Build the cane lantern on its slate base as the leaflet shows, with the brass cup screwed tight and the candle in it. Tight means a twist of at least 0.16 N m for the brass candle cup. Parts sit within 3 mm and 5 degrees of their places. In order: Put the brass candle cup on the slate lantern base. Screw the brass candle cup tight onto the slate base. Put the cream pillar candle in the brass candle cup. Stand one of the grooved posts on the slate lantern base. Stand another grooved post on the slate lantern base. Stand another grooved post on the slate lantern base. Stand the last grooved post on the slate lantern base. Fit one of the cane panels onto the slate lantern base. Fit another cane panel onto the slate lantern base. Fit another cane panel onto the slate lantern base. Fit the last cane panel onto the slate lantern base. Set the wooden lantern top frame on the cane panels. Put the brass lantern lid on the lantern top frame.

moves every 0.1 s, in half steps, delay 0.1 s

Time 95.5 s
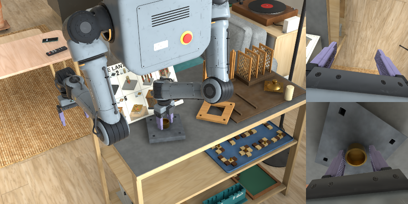C536 R502775584499600500570501571058e552687524 L404740555499600501411499454094e457693481

R497500500500458500500
R500500500500430500500e557514535
R503498500500420500500
R501500502498418501500
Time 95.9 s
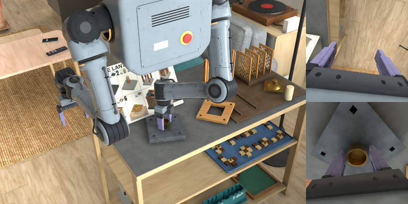C536 R502775583499600500547501588058e558689528 L404740555499600501411499454094e457693481

R497500500498416501500
R499500498500418500500
R500500500500418500500e545502539
R500500500498418501500
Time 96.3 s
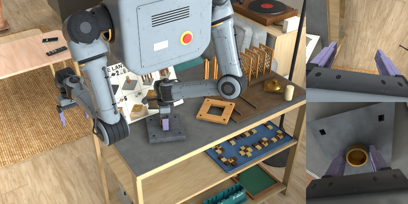C536 R502775583500600499484501599058e569691537 L404740555499600501411499454094e457693481

R500500500498420501500
R500500500498420501500
R500498500498418501500
R500498500498418501500
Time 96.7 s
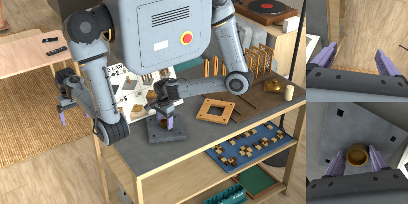C536 R503775583500600498429502570058e577691545 L404740555499600501411499454094e457693481

R500500500500420500500
R498502501500420500500
R498500501498418501500
R500500500498418501500e513500530
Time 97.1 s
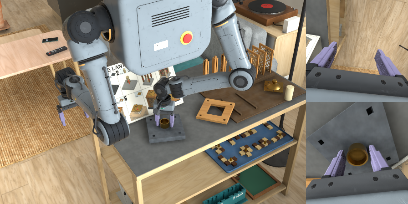C536 R503775584502600499401502514058e581691552 L404740555499600501411499454094e457693481

R500500500500420500500
R500500500500420500500
R499500498498418501500
R500500500497418500500
